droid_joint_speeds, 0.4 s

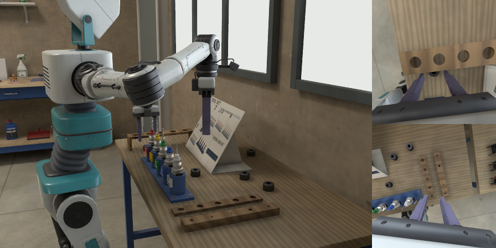R joints 115 84 -95 115 -79 106 -118, 350 -411 293, 0 0 -100, -50 -87 0, 40. L joints 79 64 -98 106 81 -74 126, 422 325 67, -1 -1 -100, 99 -12 -1, 64. Torso joints 400. Base. Camera -201 -1365 580, 44 87 -24, 89 -45 -1

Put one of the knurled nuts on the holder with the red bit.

[0.00, 0.00, 0.00, 0.00, 0.00, 0.00, 0.00, 0.68, -0.02, -0.01, -0.01, -0.02, -0.01, 0.02, -0.01, 0.50, 0.000, 0.000, 0.000, 0.000]
